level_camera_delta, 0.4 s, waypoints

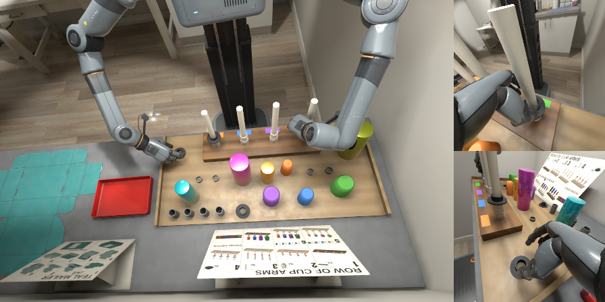R -340 881 437, 27 90 33, 71 5 -71, 32, tips 17 13 124, 26 79 125, 6 43 74, -13 40 66. L 187 817 471, 33 91 25, 70 -6 -71, 14, tips 17 -25 124, 25 -67 125, 6 -45 64, -14 -43 57. Base. Camera 948, -12 89 43, 99 14 0

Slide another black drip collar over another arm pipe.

R500501500500500500498t500502500i500497500m500500500r500500500 L500501500500500500486t501490498i499509498m500500500r500500500 B500500500
